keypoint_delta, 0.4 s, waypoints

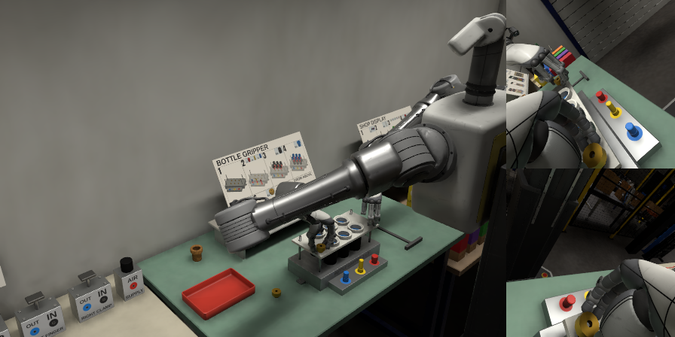R 404 869 1453, -1 100 1, -17 1 -98, 32, tips 15 26 134, 25 75 135, 7 75 136, -11 43 70. L 204 867 1283, 0 100 -2, -83 -1 -56, 32, tips 15 -26 134, 26 -74 135, 7 -75 135, -11 -44 71. Base. Camera 1016, 0 42 91, 100 1 0

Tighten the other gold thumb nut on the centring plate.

R497498498464501484543501513t500500500i500500500m500500500r500500501 L502499498539501476463500531t500501500i500500500r500500500 B500500500
